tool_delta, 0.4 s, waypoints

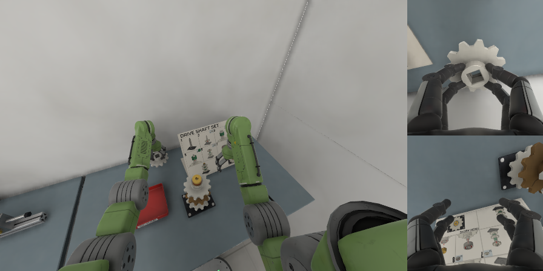R 129 576 396, 0 100 0, -99 0 -17, 88, tips 18 -52 147, 18 52 147, -18 52 147, -18 -52 147. L -285 667 529, -2 99 14, -99 1 -17, 34, tips 19 25 145, 18 -25 146, -18 -24 145, -18 24 146. Base. Camera 757, 0 68 73, 100 0 0

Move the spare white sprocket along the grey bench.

R500500500500500500501t500500500i500500500m500500500r500500500 L529514470500501500485t499474489i500539480m500537481r500462481 B500500500
